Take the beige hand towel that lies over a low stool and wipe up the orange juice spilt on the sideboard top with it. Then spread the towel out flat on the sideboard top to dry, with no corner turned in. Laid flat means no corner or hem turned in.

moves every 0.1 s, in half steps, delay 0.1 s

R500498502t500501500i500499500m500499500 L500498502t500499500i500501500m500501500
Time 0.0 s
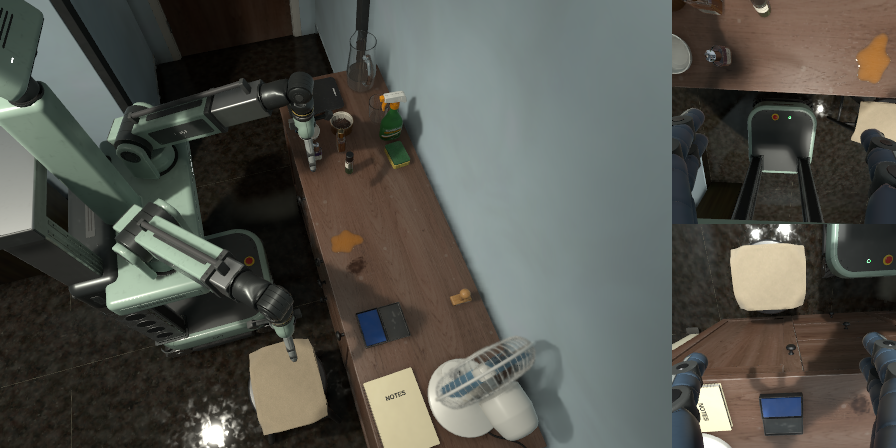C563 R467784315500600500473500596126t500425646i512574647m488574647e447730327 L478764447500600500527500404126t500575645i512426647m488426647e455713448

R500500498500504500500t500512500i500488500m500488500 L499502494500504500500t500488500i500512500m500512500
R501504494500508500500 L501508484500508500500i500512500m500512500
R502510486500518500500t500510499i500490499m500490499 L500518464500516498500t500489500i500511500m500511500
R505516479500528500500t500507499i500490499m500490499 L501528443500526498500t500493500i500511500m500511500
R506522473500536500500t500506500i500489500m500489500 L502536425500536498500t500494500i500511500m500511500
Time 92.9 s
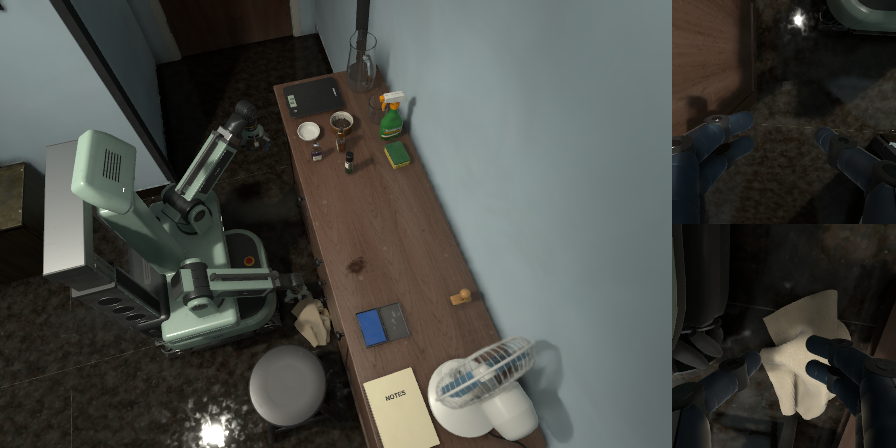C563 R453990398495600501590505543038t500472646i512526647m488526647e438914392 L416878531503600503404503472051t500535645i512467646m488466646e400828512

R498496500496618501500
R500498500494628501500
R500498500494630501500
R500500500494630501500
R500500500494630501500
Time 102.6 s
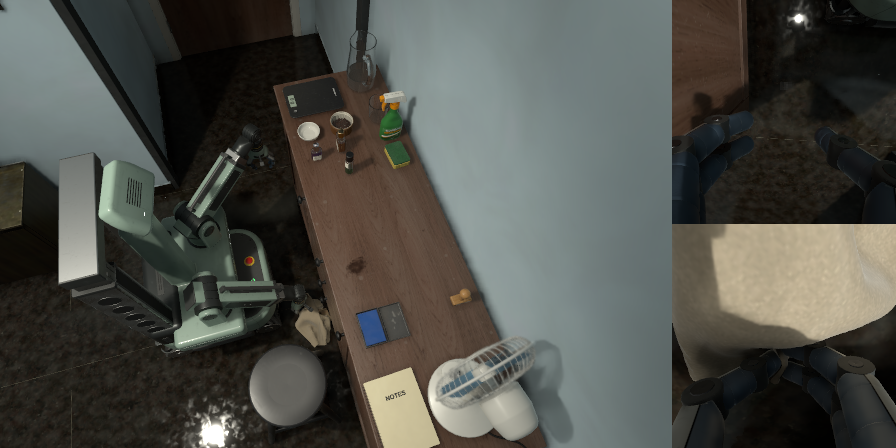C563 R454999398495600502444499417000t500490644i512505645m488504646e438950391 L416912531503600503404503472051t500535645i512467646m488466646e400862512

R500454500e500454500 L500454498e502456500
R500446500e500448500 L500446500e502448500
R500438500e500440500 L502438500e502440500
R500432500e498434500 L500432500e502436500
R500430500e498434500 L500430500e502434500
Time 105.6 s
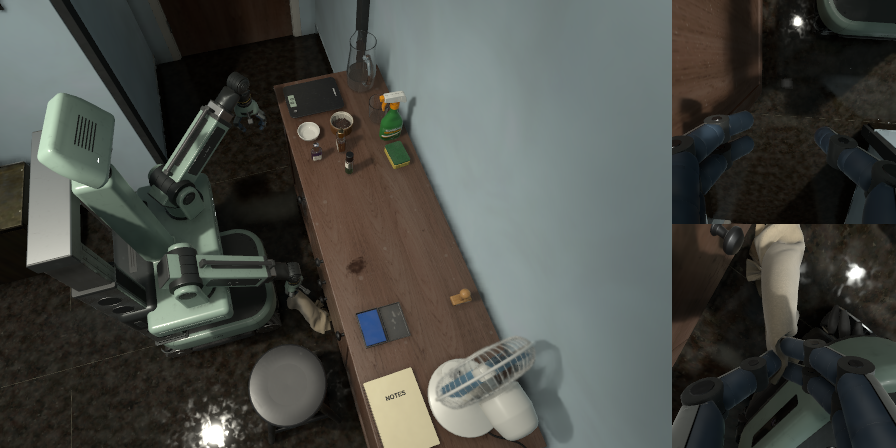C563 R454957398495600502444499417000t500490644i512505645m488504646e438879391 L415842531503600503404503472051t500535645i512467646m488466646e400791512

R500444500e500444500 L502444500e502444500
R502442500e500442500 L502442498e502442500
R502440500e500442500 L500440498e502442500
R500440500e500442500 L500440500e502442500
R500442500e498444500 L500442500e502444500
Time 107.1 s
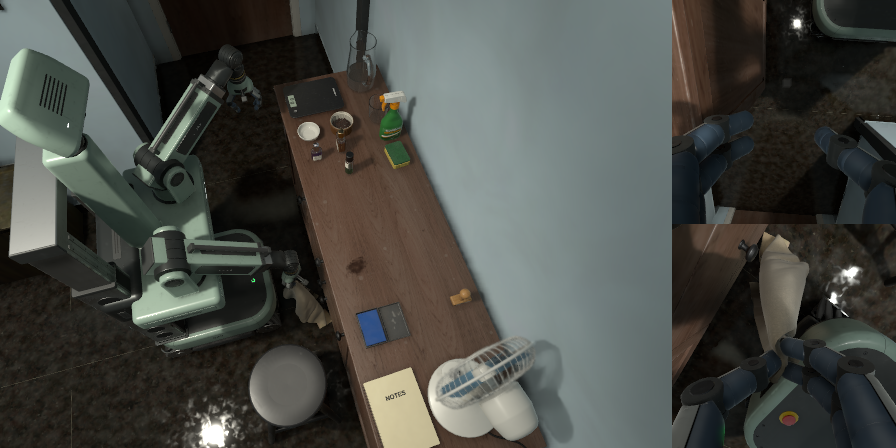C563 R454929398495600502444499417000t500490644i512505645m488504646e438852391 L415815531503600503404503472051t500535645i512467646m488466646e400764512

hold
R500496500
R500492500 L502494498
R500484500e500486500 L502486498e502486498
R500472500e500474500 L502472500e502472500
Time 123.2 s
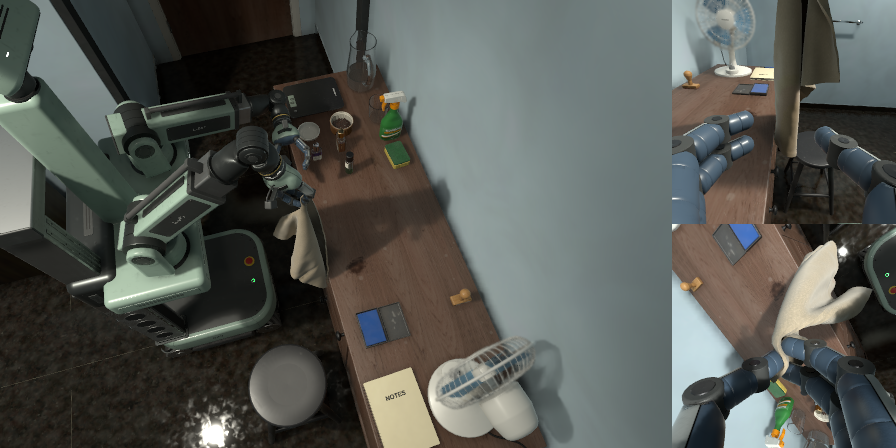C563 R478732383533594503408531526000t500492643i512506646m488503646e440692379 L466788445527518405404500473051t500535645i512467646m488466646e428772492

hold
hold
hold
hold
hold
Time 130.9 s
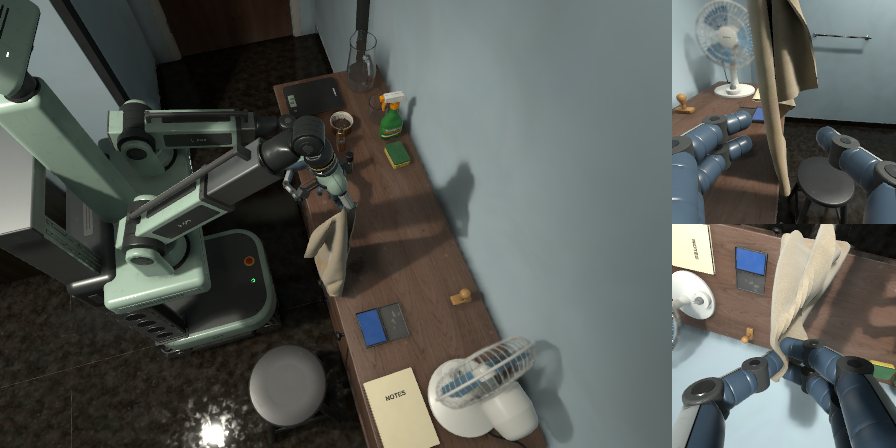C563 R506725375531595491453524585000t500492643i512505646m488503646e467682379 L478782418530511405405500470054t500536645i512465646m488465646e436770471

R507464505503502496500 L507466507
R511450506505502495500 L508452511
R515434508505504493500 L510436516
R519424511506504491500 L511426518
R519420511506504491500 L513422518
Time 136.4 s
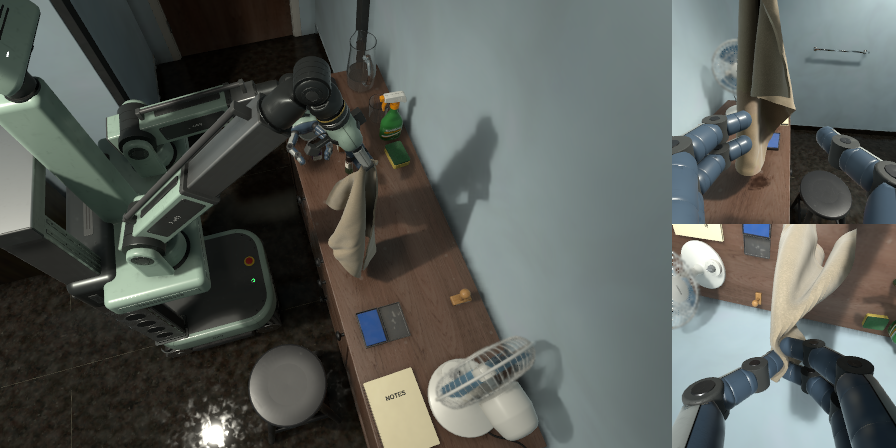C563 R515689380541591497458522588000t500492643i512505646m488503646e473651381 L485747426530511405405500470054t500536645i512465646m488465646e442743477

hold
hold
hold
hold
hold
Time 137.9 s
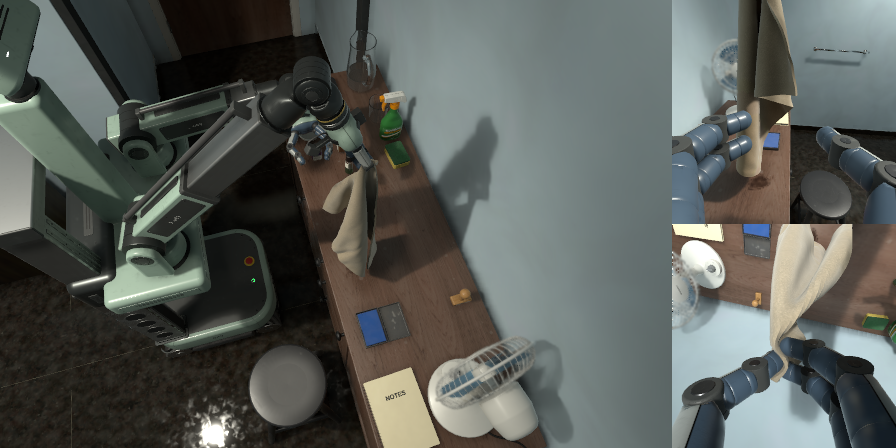C563 R515689380541591497458522588000t500492643i512505646m488503646e473651381 L485747426530511405405500470054t500536645i512465646m488465646e442743477

hold
hold
hold
hold
hold
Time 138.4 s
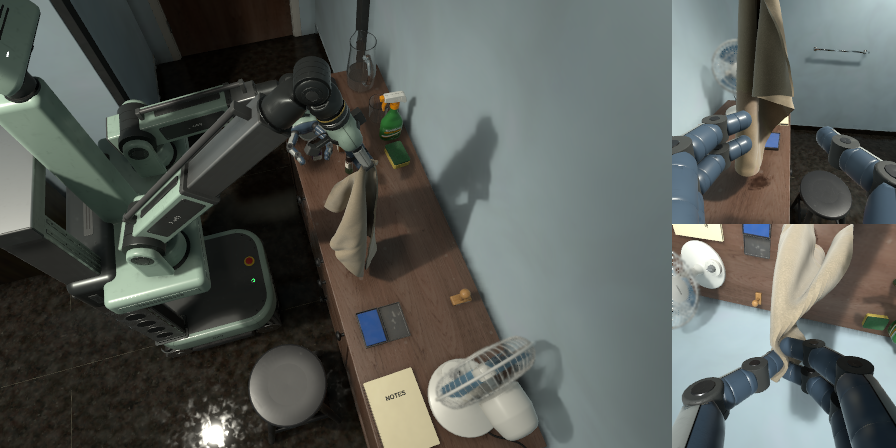C563 R515689380541591497458522588000t500492643i512505646m488503646e473651381 L485747426530511405405500470054t500536645i512465646m488465646e442743477

hold
hold
hold
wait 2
R500496502502504500500 L502498500
R500496502504510499500 L506498501
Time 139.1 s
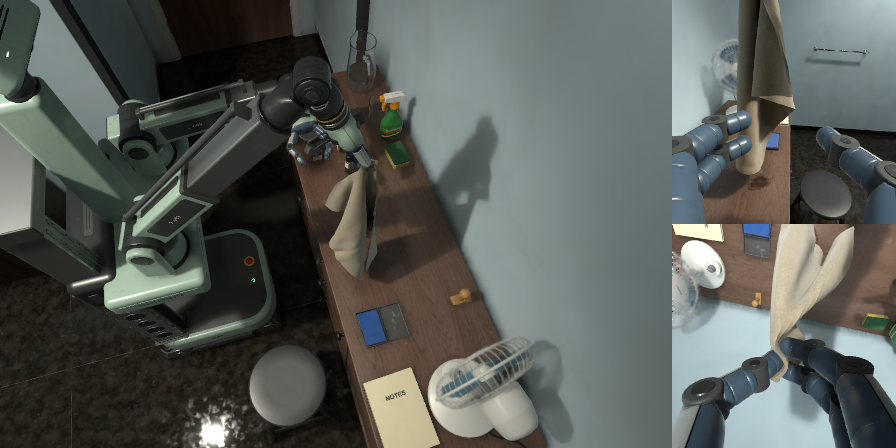C563 R515689380541591497458521588000t500492643i512505646m488503646e473651381 L485747426530511405405500470054t500536645i512465646m488465646e442743477

R502496500506516499500 L512498504
R502494500511524498500 L517496505
R502494500514530498500 L523496508
R502492500517536497500 L527496508
R502492498517540497500 L529496509
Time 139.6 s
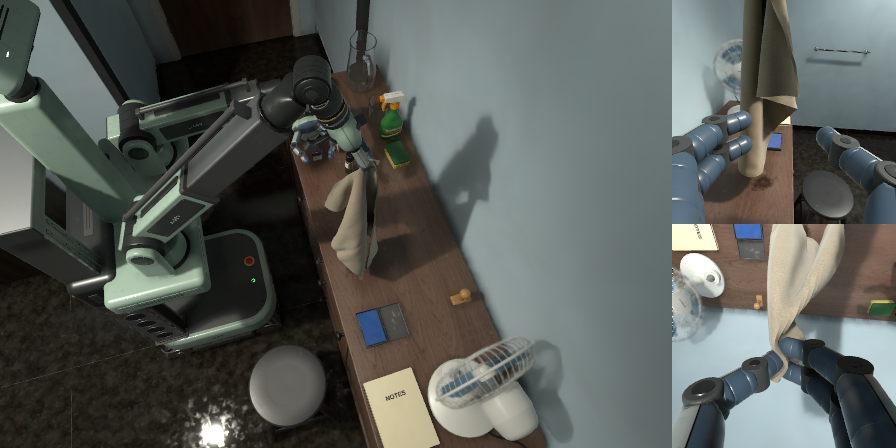C563 R515688380541591497474514596000t500492643i512505645m488503646e473650381 L488746427530511405405500470054t500536645i512465646m488465646e446742478

R504492499519540497500 L529496509
R504492501519540497500 L529496509
R504492501519540497500 L529496509
R502492500519540497500 L529496509
R502492500519540497500 L529496511
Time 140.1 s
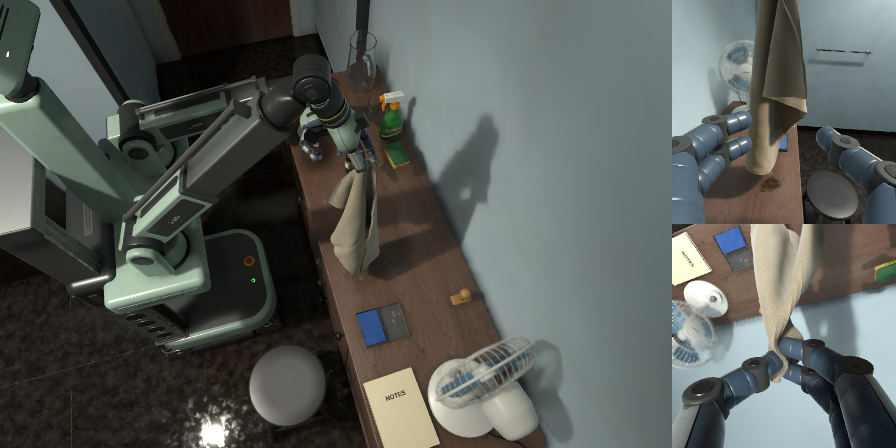C563 R516687380543590497500503600000t500492643i512504645m488504646e473650381 L494746428530511405405500470054t500536645i512465646m488465646e451742480

R502492500519540497500 L529496511
R504494501519540497500 L531496509
R504494501519540497500 L531494509
R504496501518540499500 L529494509
R502496498518540499500 L529494509
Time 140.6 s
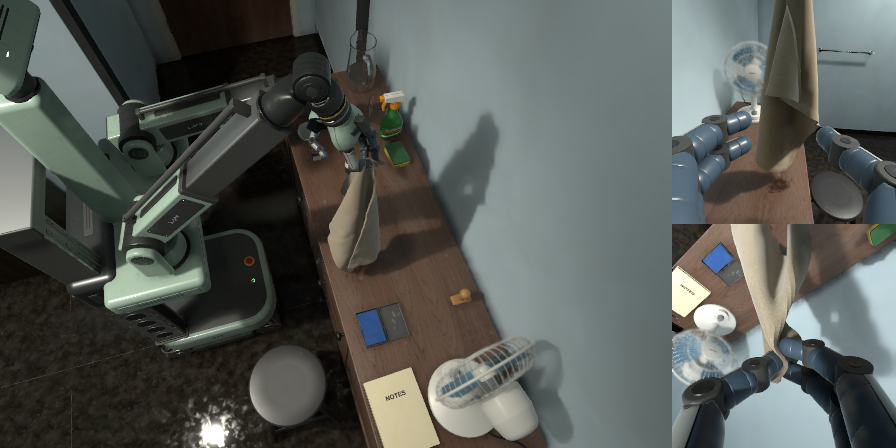C563 R517686380544590497529489595000t500492643i512504645m488504646e473649381 L501745430530511405405500470054t500536645i512465646m488465646e457741481

R502496498519540497500 L529496509
R502496498521540497500 L529496509
R502494500521538497500 L529496509
R502494500519536497500 L527496508
R502496500515532496500 L523496508
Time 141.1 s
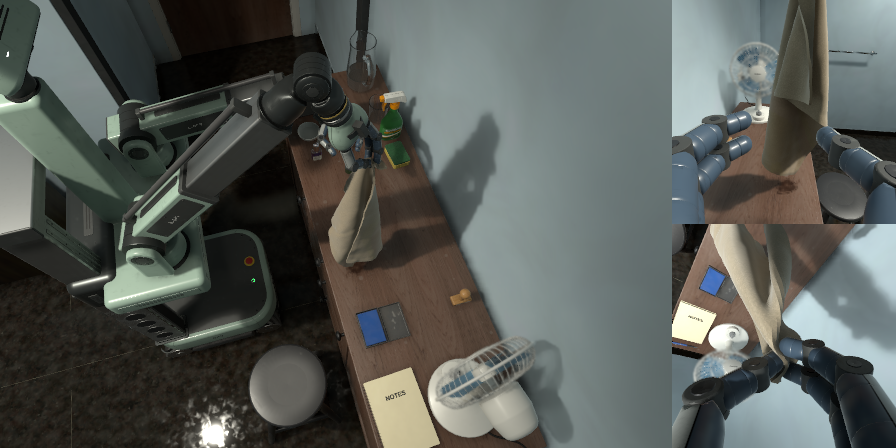C563 R518685380545589497554476581000t500492643i512504645m488504646e473649381 L507745432530511405405500470054t500536645i512465646m488465646e464741483

R502496500511524498500 L517496507
R502496500508516499500 L512498504
hold
R500498500502504500500
L500498500
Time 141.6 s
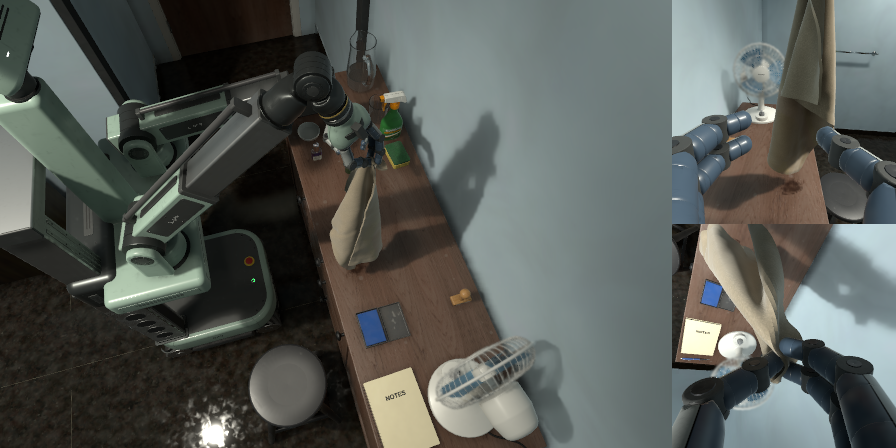C563 R518685380545589497565470570000t500492643i512504645m488504646e473648381 L510745433530511405405500470054t500536645i512465646m488465646e467740484

R498498502500502500500
hold
hold
R500498500
hold
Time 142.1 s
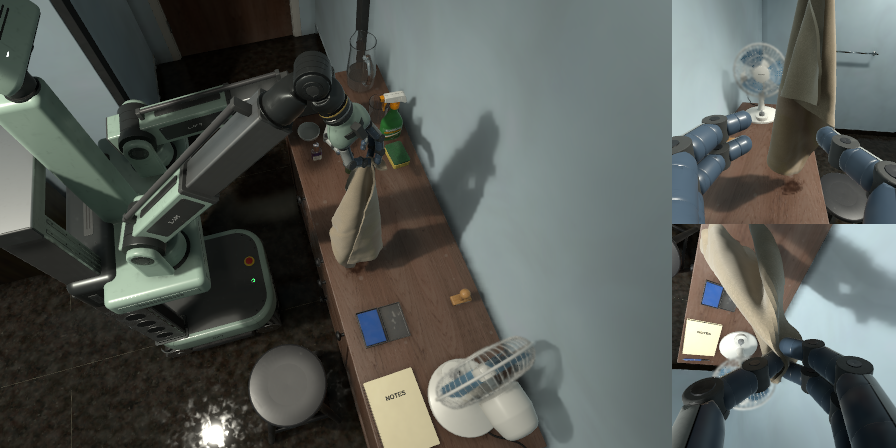C563 R518685380545589496565470570000t500492643i512504645m488504646e473648381 L510744433530511405405500470054t500536645i512465646m488465646e467740484

hold
hold
hold
hold
hold
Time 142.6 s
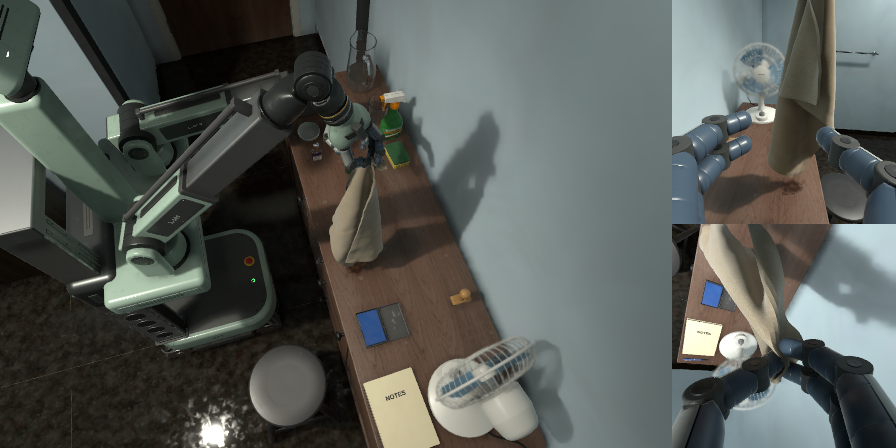C563 R518685380545589496565470570000t500492643i512504645m488504646e473648381 L510744433530511405405500470054t500536645i512465646m488465646e467740484

hold
hold
L496496487500494500500
L491494470500488500500
L481492438500476500500
L473490415500466500500
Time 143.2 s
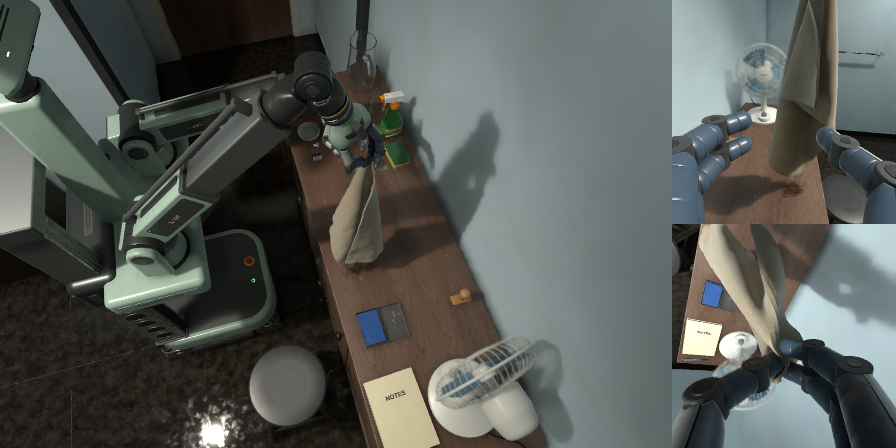C563 R518685380545589496565470570000t500492643i512504645m488504646e473648381 L509744430534511407406500466054t500536645i512465646m488465646e465740482

L468488396500460500500
L468488392500456500500
L477490399500462498500
L490492411498470498500
L507496430498480498500
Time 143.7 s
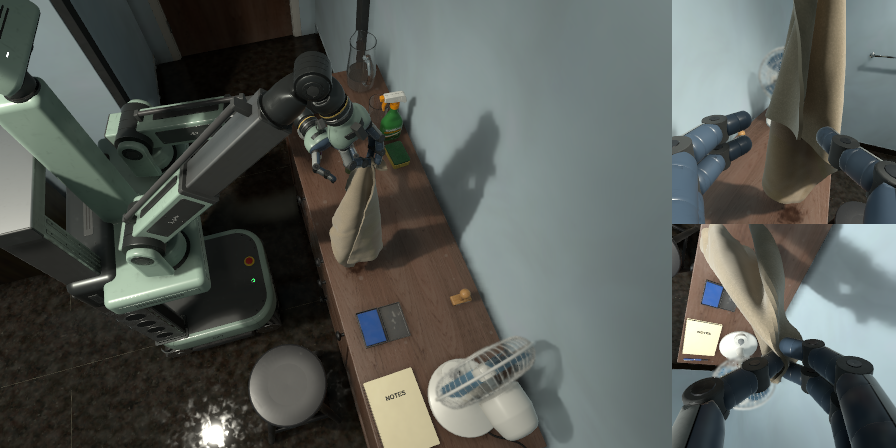C563 R518685380545589496565470570000t500492643i512504645m488504646e473648381 L504742407560511421420500440054t500536645i512465646m488465646e443739456

L519500444500490500500
L527504458
L528504464
L525504471
L518500478
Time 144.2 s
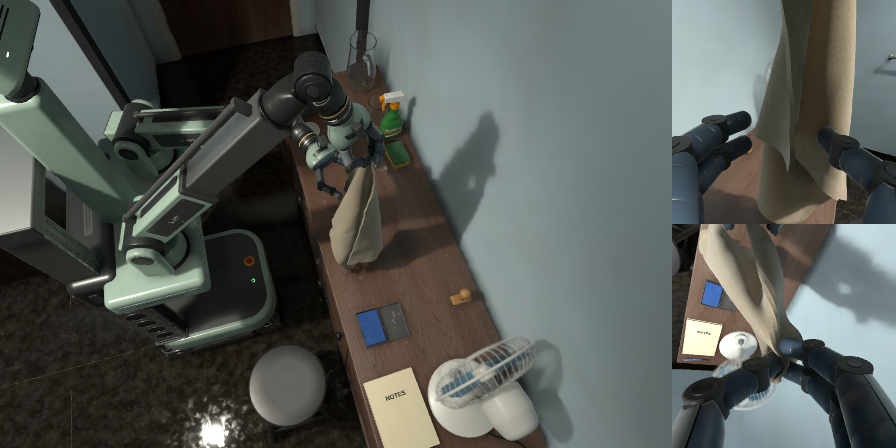C563 R518685380545589496565470570000t500492643i512504645m488504646e473648381 L509743397563511423423500436054t500536645i512465646m488465646e446740446

L510500489
hold
hold
hold
Lt500495500i500505500m500505500
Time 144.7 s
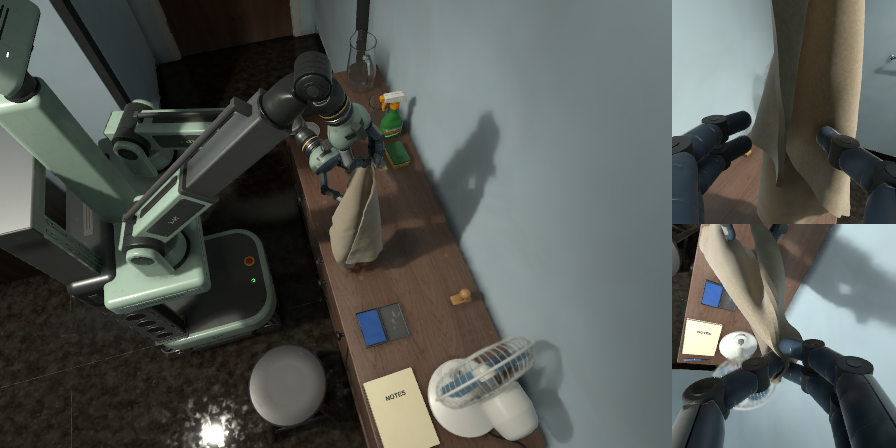C563 R518685380545589496565470570000t500492643i512504645m488504646e473648381 L510743396563511423423500437054t500536645i512465646m488465646e447740445

hold
Lt500495500i500505500
L500498500t500495500i500505500m500505500
Lt500495500i500505500m500505500
Lt500495500i500505500
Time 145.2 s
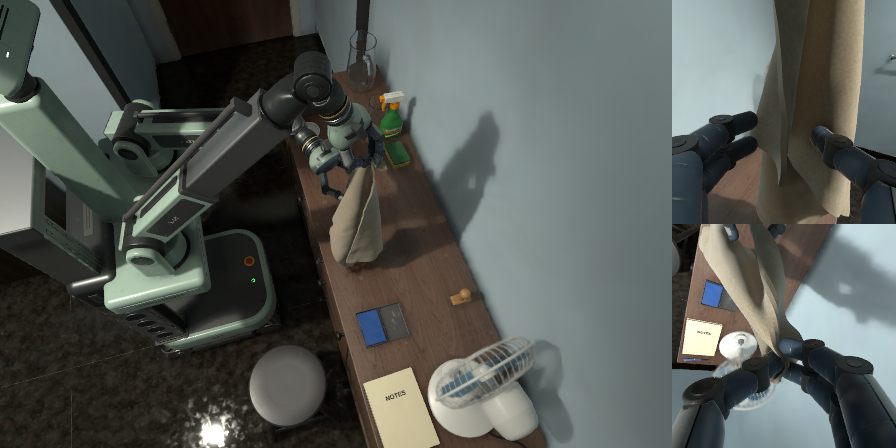C563 R518685380545589496565470570000t500492643i512504645m488504646e473648381 L510743396563511423423500437042t500530645i512471646m488471646e447740445

Lt500495500i500505500m500504500
Lt500495500i500505500m500504500
Lt500495500i500505500m500504500
Lt500495500i500505500m500504500
Lt500495500i500505500m500504500
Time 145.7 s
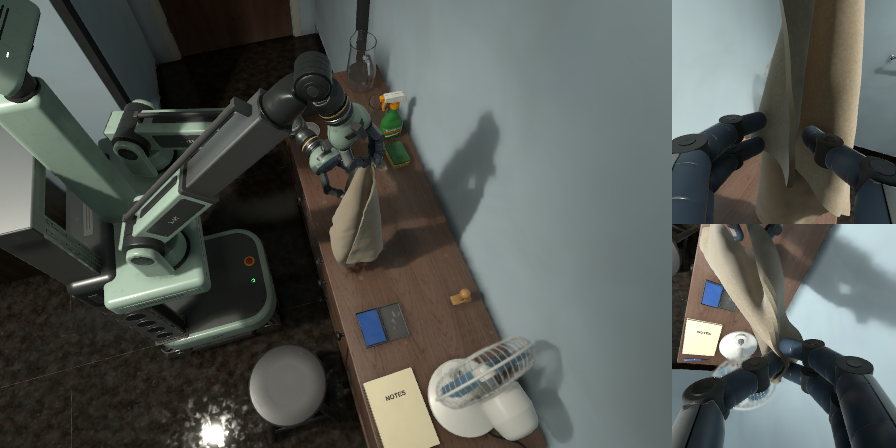C563 R518685380545589496565470570000t500492643i512504645m488504646e473648381 L510743396563511423423500437028t500522645i512478646m488477646e447740445

Lt500495500i500505500m500504500
Lt500495500i500505500m500504500
Lt500495500i500505500m500504500
Lt500495500i500505500m500504500
Lt500495500i500505500m500504500
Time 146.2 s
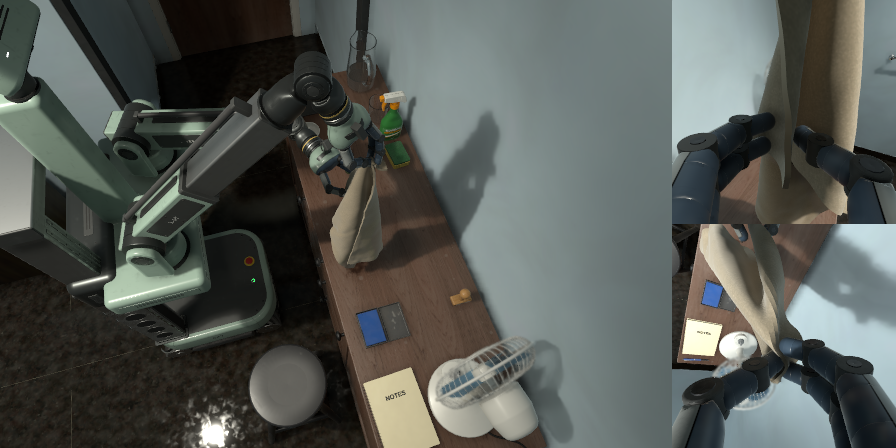C563 R518685380545589496565470570000t500492643i512504645m488504646e473648381 L510743396563511423423500437014t500515645i512485646m488482646e447740445

Lt500495500i500505500m500504500
Lt500495500i500505500m500504500
Lt500495500i500505500m500504500
Lt500495500i500505500m500504500
Lt500495500i500505500m500504500
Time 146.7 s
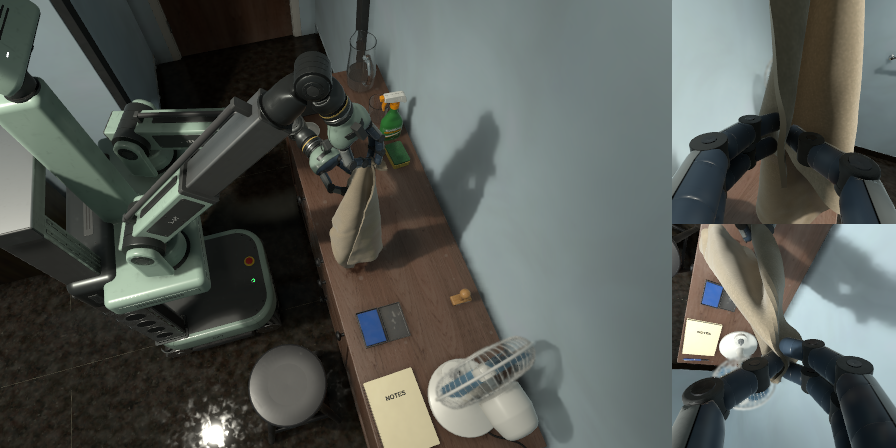C563 R518685380545589496565470570000t500492643i512504645m488504646e473648381 L510743396563511423423500437001t500508646i512492647m488488646e447740445

Lt500495499i500506499m500504500
Lt500494499i500507499m500505500
Lt500498499i500503499m500505500
Lm500506500
Lm500507499
Lm500507499
Lt500489495i500509496m500508496
Lt500474485i500521489m500519489
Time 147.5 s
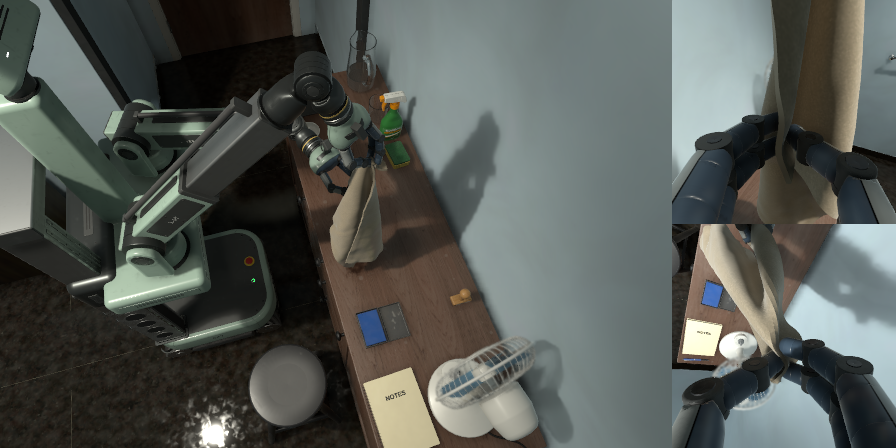C563 R518685380545589496565470570000t500492643i512504645m488504646e473648381 L510743396563511423423500437000t500508647i512494648m488494648e447740445

Lt500462472i500531481m500529481
Lt500460469i500533479m500532479
hold
hold
hold
hold
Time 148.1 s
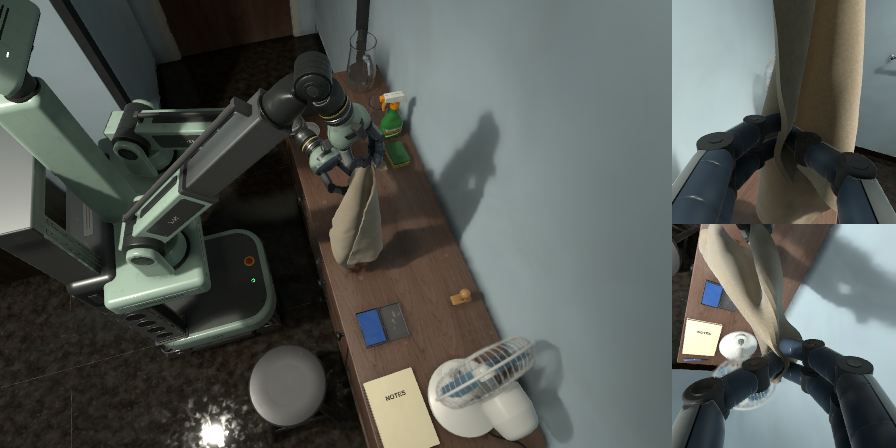C563 R518685380545589496565470570000t500492643i512504645m488504646e473648381 L510743396563511423423500436000t500506646i512495647m488494647e447740445

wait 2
R500498500502502500500 L497494508504500501500
R498498500502504500500 L495490517508500503500
R498498500504506501500 L491482531517502505500
R498500502504508503500 L487474545525504508500
R498502500506512503500 L483466558533504511500
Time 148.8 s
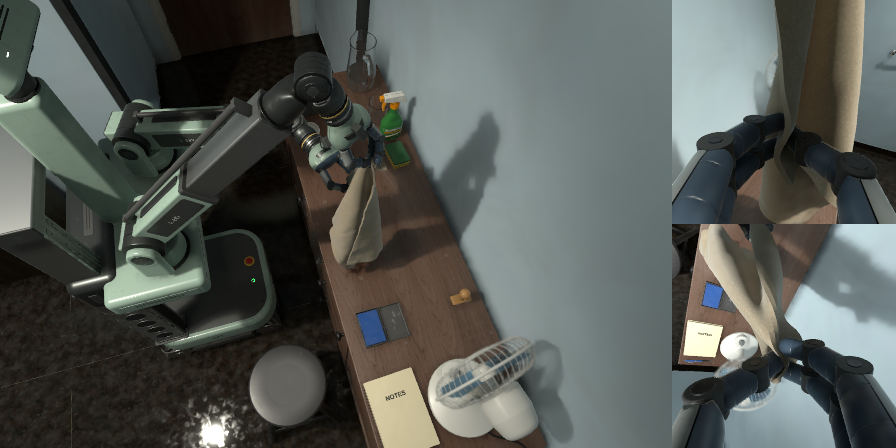C563 R518685380545589497566469568000t500492643i512504645m488504646e473648381 L510742398563515424423502437000t500506646i512495647m488494647e447737447

R498502500508514503500 L482460566538504514500
R496504499508516503500 L481454570542504515500
R496506497508516503500 L479450568544504515500
R494510497507516505500 L480446566544506515500
R494510497509516506500 L479446559544506517500
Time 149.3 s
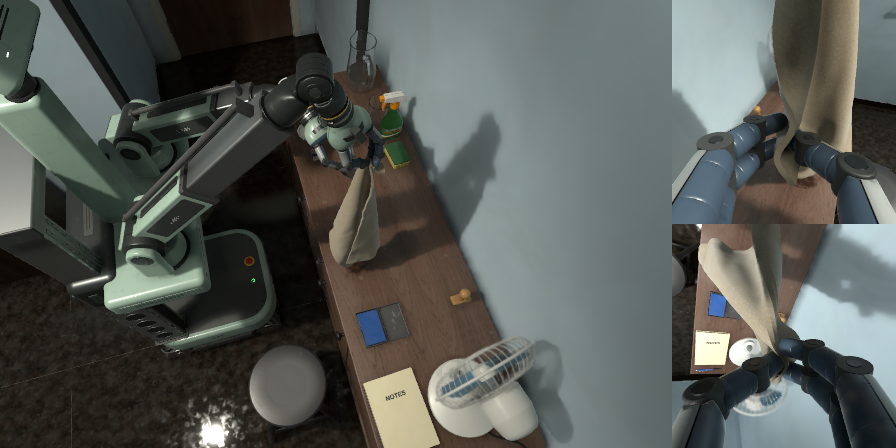C563 R517686380542590497574467559000t500492643i512504645m488504646e474649380 L505734413557543430420513442000t500506646i512495647m488494647e447714455

R492512497510516504500 L481444556544506517500
R493514495510514504500 L480442550544504517500
R491516494508514503500 L481440544546506515500
R491518493507516505500 L482440538546506515500
R489520492507516505500 L483440534546506515500
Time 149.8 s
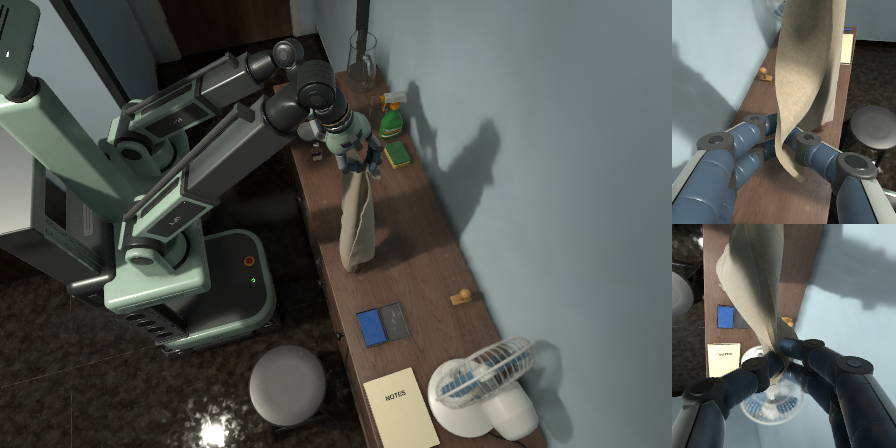C563 R516689379540592498581466549000t500492643i512504645m488504646e474652379 L501723424548570447416521451000t500506646i512495647m488494647e451691456

R487522492509516506500 L483440530544506515500
R487524492510516504500 L482440524544506515500
R485526492508516503500 L483442518544506515500
R485530492508516503500 L484444510544504515500
R483532491508514503500 L483446503542504515500
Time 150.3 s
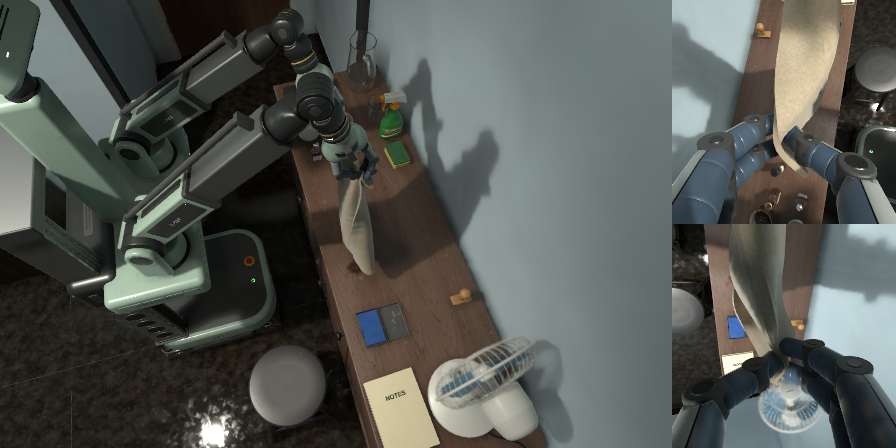C563 R513695377537593499587466537000t500492643i512504645m488504646e473656376 L498711430538588471411526463000t500506646i512495647m488494647e455671448

R478536488508514503500 L478456499538504514500
R468540485506512503500 L471472493533504511500
R456544483 L457496489523504510500
R446550483502506500500 L448518486515502506500
R438554482 L438538484
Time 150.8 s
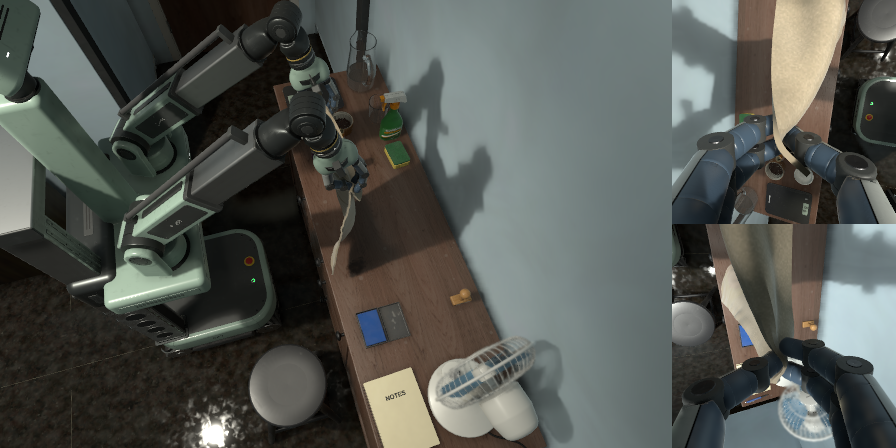C563 R507704374535594500590466528000t500492643i512504645m488504646e466665373 L491705430530595492408527471000t500506646i512495647m488494647e453664437

R432558481 L434552482502500502500
R432562481 L432562481499500504500
R432564481498500500500 L432566481
R434566482498500502500 L434566482499502504500
R434568482 L434566482497502504500
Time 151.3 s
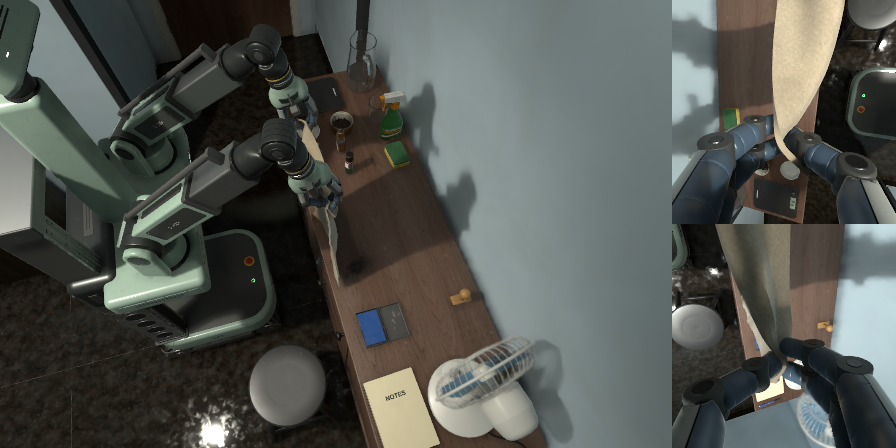C563 R493717370536593500590466527000t500492643i512504645m488504646e452678371 L478717426528596494407526472000t500506646i512495647m488495647e440676434

R436568482497502504500 L436568482497500506500
R438568482 L438568482499500506500
R444562485 L444562485499500506500
R452554486497500504500 L452554486
R463542490 L463540490499500504500
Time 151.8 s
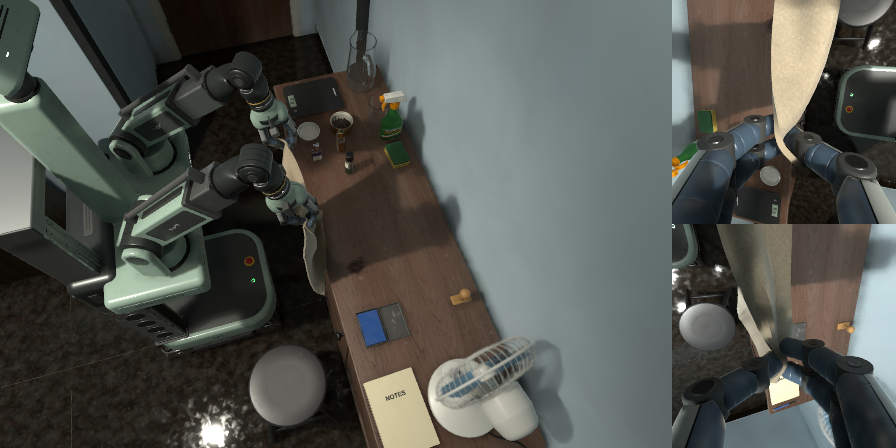C563 R480731366534594498590467527000t500492643i512504645m488504646e440692368 L464731422525597493407522472000t500506646i512495647m488495647e430689432

R475528494 L473528494
R484516498 L486516498
hold
hold
L500498500
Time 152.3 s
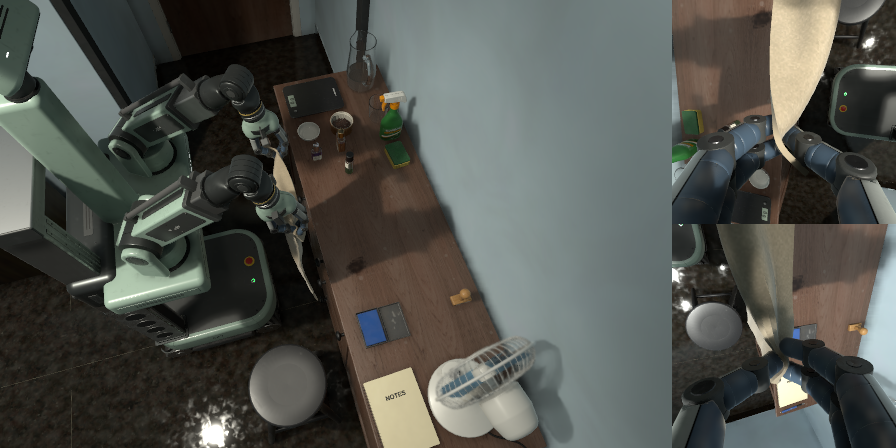C563 R475736365533594498591469528000t500492643i512504645m488504646e437695368 L460736421524597493406521472000t500506646i512495647m488495647e427693431

hold
hold
hold
hold
hold
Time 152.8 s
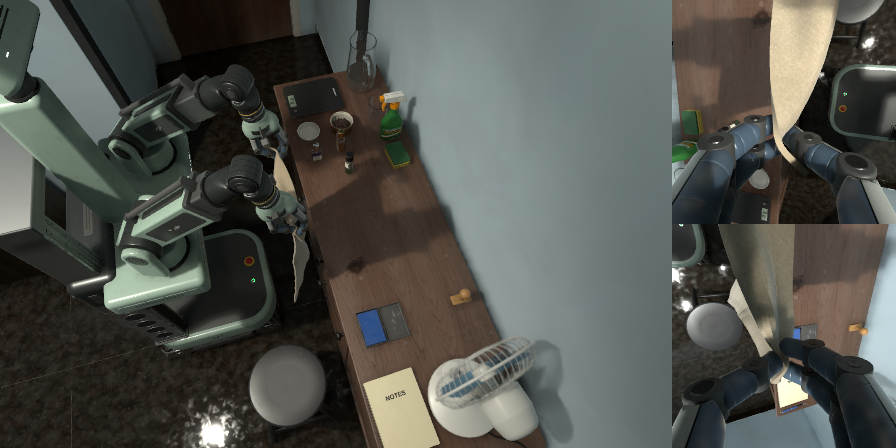C563 R475736365533594498591469528000t500492643i512504645m488504646e437695368 L460736421524597493406521472000t500506646i512495647m488495647e427692431

hold
hold
hold
hold
hold
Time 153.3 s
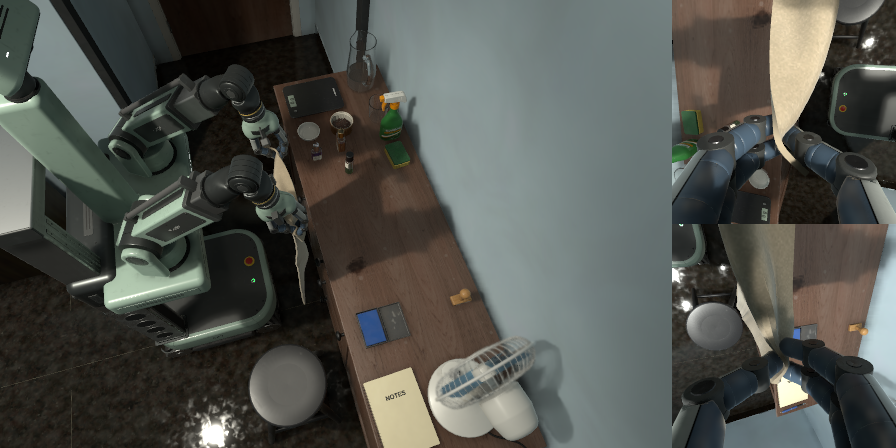C563 R475736365533594498591469528000t500492643i512504645m488504646e437695368 L460736421524597493406521472000t500506646i512495647m488495647e427692431

hold
hold
hold
hold
hold
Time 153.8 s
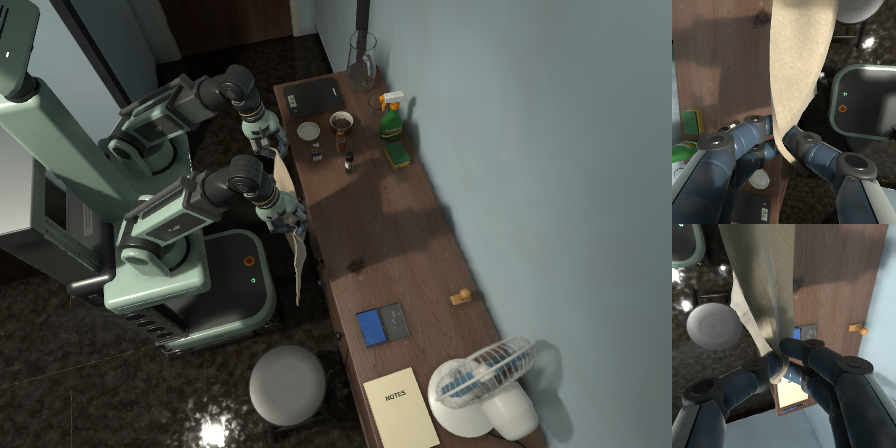C563 R475736365533594498591469528000t500492643i512504645m488504646e437695368 L460736421524597493406521472000t500506646i512495647m488495647e427692431

hold
hold
hold
hold
hold
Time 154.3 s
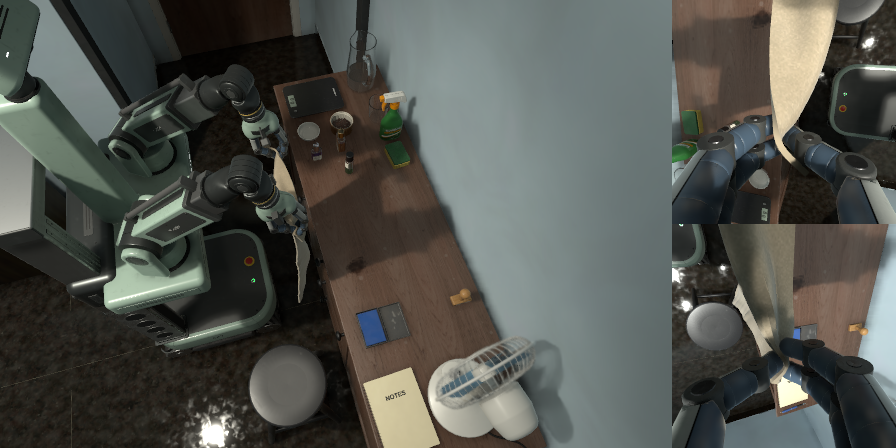C563 R475736365533594498591469528000t500492643i512504645m488504646e437695368 L460736421524597493406521472000t500506646i512495647m488495647e427692431

hold
hold
hold
hold
hold
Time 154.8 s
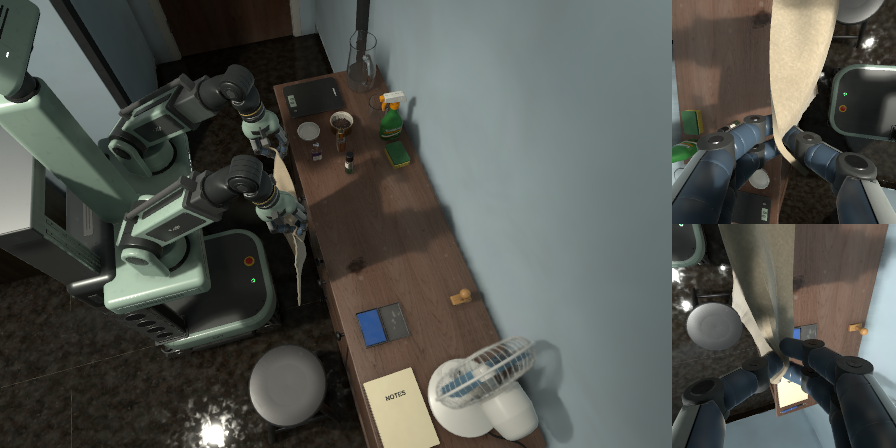C563 R475736365533594498591469528000t500492643i512504645m488504646e437695368 L460736421524597493406521472000t500506646i512495647m488495647e427692431

hold
hold
hold
hold
hold
